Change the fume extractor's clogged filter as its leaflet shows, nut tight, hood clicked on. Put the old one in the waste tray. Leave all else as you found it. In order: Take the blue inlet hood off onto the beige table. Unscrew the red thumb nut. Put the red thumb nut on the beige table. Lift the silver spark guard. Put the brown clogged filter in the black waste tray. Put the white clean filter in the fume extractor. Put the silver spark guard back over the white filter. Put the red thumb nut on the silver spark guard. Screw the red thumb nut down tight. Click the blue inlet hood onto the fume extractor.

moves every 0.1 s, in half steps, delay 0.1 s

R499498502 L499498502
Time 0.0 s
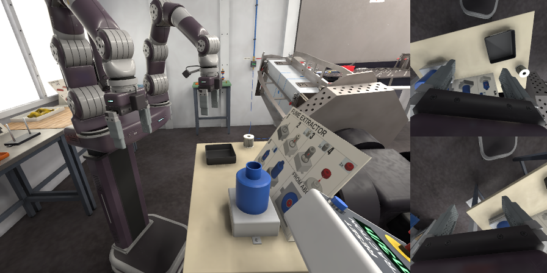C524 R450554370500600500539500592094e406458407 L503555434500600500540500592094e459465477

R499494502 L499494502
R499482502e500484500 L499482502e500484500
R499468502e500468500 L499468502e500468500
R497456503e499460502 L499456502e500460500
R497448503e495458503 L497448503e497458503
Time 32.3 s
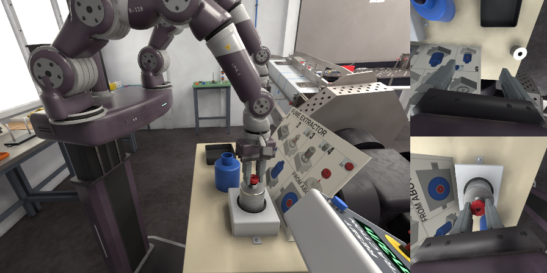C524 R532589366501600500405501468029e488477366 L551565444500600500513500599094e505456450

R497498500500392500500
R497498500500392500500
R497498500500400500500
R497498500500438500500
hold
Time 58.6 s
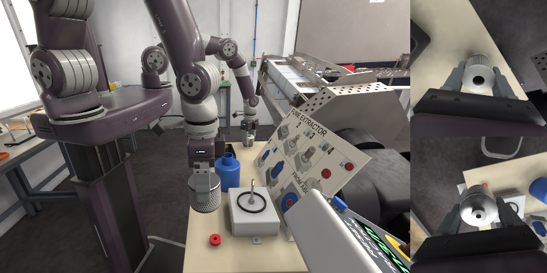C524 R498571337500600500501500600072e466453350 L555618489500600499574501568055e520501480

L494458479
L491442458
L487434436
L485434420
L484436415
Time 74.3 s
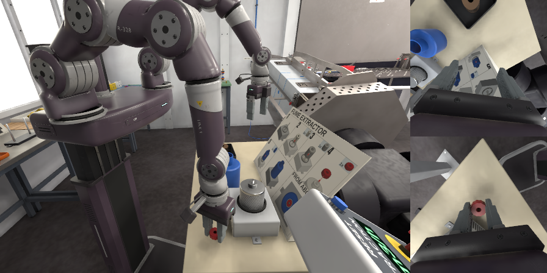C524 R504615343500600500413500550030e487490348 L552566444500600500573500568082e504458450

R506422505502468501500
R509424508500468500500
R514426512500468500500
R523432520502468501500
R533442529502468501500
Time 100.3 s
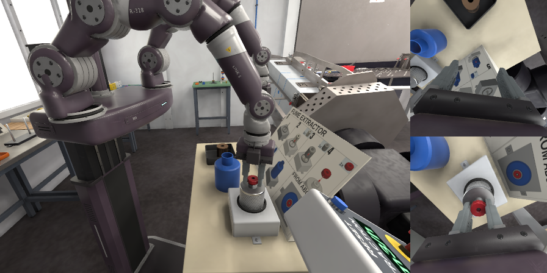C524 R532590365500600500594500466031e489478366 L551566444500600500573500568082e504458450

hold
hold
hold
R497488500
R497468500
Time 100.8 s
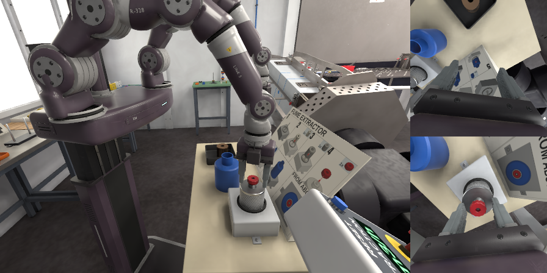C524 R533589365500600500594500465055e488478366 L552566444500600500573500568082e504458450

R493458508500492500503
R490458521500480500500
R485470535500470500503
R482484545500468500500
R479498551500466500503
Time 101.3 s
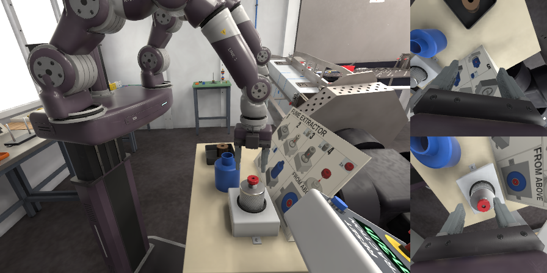C524 R530581371500600500598500481061e485471369 L551566444500600500573500568082e504458450

R479504551500466500500
R478506553502468501503
R479506551502468501500
R479506551500468500503
R478506553500466500500
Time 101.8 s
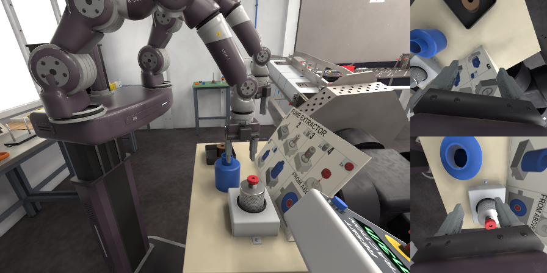C524 R525582386500600500599500513070e483470378 L552566444500600500573500568082e504458450

R478506553502466501500
R478506550503468500500
R478506550501468498500
R479506551500466500500
R482506545502470501500
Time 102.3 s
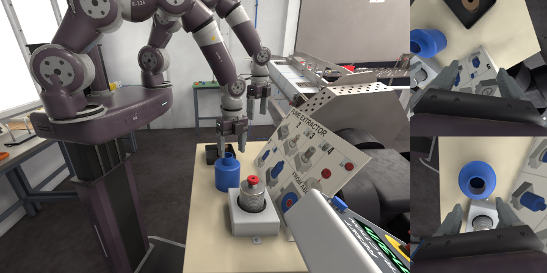C524 R520585402500600499588500547070e481471389 L552566444500600500573500568082e504458450

R487504534503480500500
R490502521501488498500
R493498508500494500500
R496498499
hold
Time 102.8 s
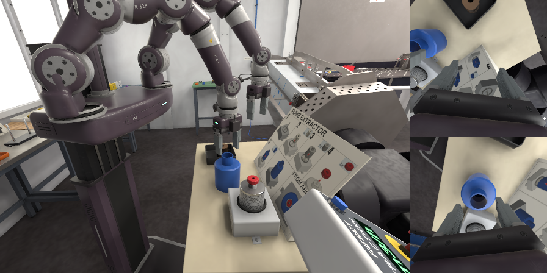C524 R518585408500600500582500557070e480472392 L552566444500600500573500568082e504458450

hold
hold
R498510499
R497524497
R497536497
R498542499
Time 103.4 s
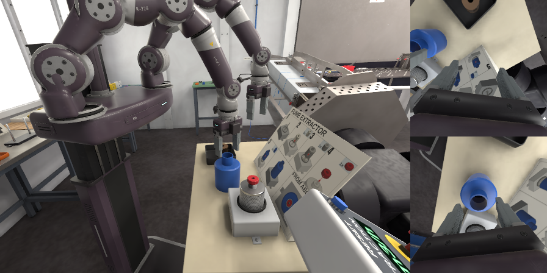C524 R518589407500600500582500557070e482476393 L552566444500600500573500568082e504458450

R497536500
R496526499
R496514499
R498502499
hold
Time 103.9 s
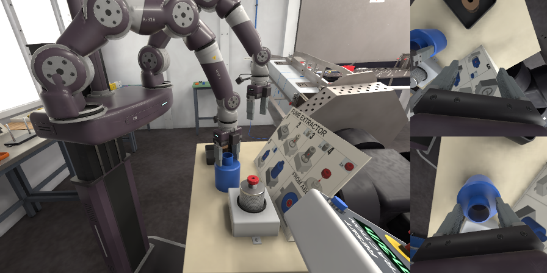C524 R518597408500600500582500557070e483481394 L552566444500600500573500568082e504458450

R497498497500500500460
R497498497500500500460
R498498499500500500460
R497498500501500498490
R497498500501500498490
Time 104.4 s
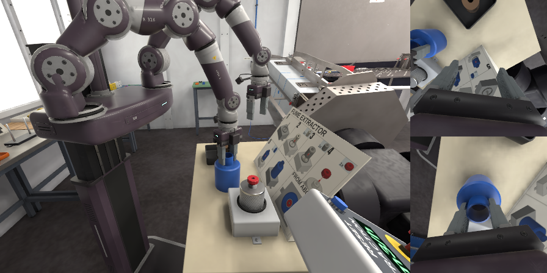C524 R518597407500600500582500557043e484481394 L552566444500600500573500568082e504458450

R498498499500500500490
hold
hold
hold
R496498499
hold
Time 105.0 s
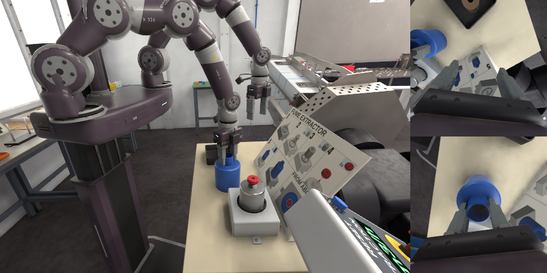C524 R518597407500600500582500557043e483481394 L552566444500600500573500568082e504458450

hold
hold
R498476499500494500500
R498452499500488500500
R498428496500480500500
R500412494500472500500
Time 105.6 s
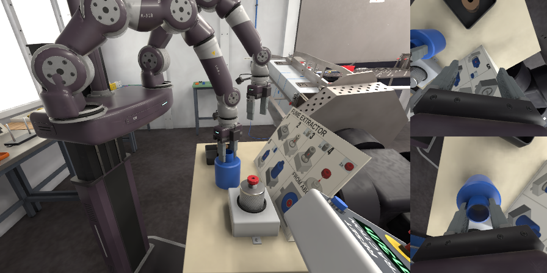C524 R518590407500600500579500562043e481473392 L552566444500600500573500568082e504458450

R501402490502466501500
R503402484502466501500
R508408475500466500500
R512412465499466502500e486476485 Le507496498
R516426448499466502500
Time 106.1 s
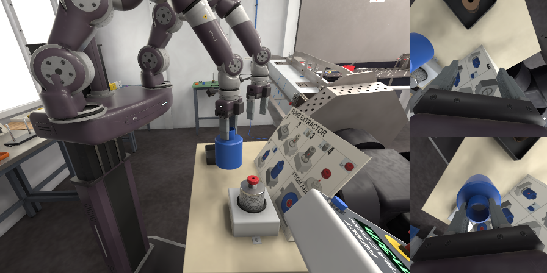C524 R519567404500600501558499581043e474459387 L551566444500600500573500568082e504458450

R521440431500466500500
R526456419500466500500
R529470411500468500500
R531482410498468499500
R529492411498466499500
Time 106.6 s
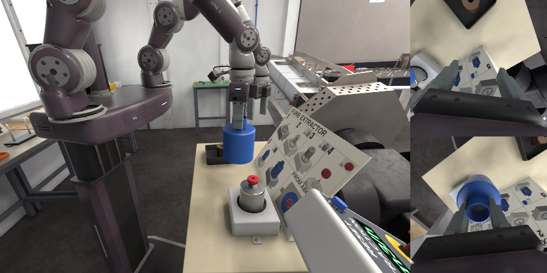C524 R526553385499600501529499596043e471453376 L551566444500600500573500568082e505457450

R526508419498468499500
R522526432498472499500
R513546458498482499500
R503564484498490499500
R500578497
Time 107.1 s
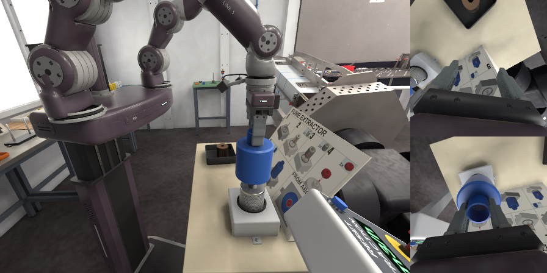C524 R532558366499600500503500600043e477459367 L552566444500600500573500568082e505457450

R497586500
R497572500
R497548500
R496524499
hold
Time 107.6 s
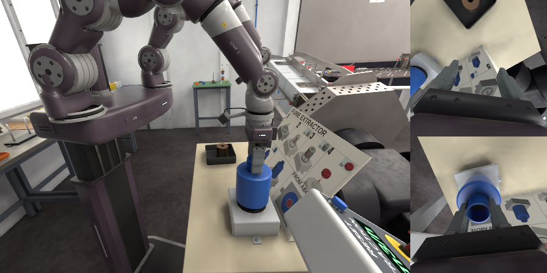C524 R533578365499600500501500600043e484470366 L552566444500600500573500568082e505457450

hold
hold
R498504499
R498512499
R498514499
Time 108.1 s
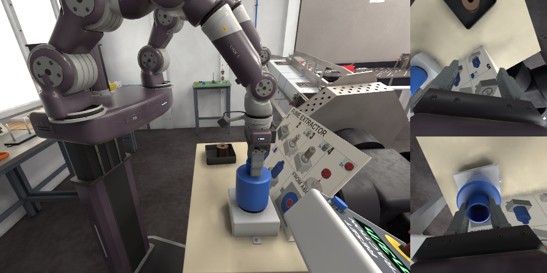C524 R533579365500600500501500600043e485471366 L551566444500600500573500568082e505457450

R498512499501500498500
R497506500
hold
hold
hold
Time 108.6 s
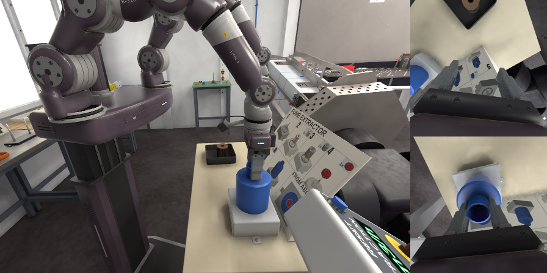C524 R533582365500600499501501600043e485473366 L551566444500600500573500568082e505457450

R498508499
R497512500
R497518500
R497522500
hold
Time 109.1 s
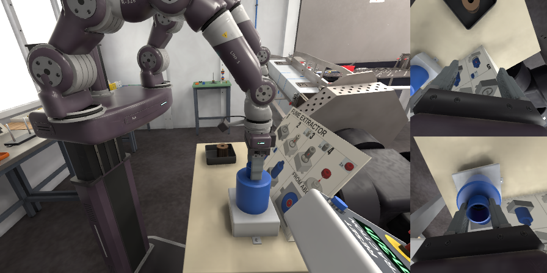C524 R533582365500600500501500600043e486474366 L551566444500600500573500568082e505457450

hold
R498514499
R498506499
R498498499
R498492499
